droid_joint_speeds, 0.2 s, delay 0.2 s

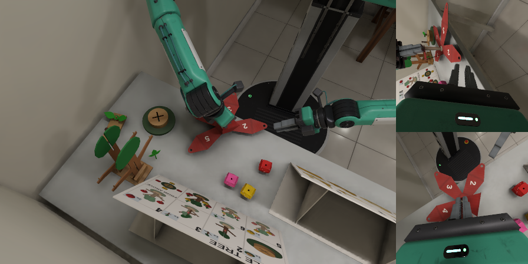R joints 46 47 -70 95 88 -87 72, 457 -233 107, -43 25 -87, 50 86 0, 5. L joints 26 32 -80 103 -150 22 -88, 396 -56 41, 25 -79 -56, -17 54 -83, 15. Torso joints 787. Base. Camera 918 -153 888, -42 -16 -89, -37 93 1

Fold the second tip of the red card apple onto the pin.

[-0.01, 0.01, 0.01, 0.00, 0.00, 0.03, 0.02, 1.00, -0.01, 0.00, 0.00, 0.00, -0.01, 0.00, 0.00, 0.87, 0.000, 0.000, 0.000, 0.00]
